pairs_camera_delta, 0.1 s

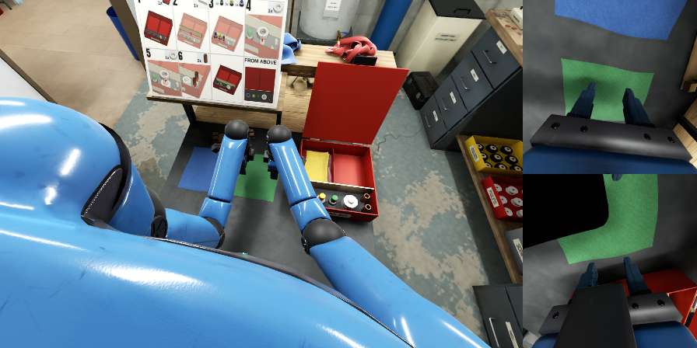R 56 -15 857, 1 44 90, 19 -88 43, 50. L -70 -34 868, 2 43 90, 18 -89 42, 50. Base. Head 26 60. Camera 815, 0 -50 -87

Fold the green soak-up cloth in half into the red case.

R: position x=+0 y=+6 z=+11 | L: position x=+0 y=+6 z=+11 | base forward=+0 left=+0 turn_left=+0.0 | head pan=-0.1 tilt=+0.0
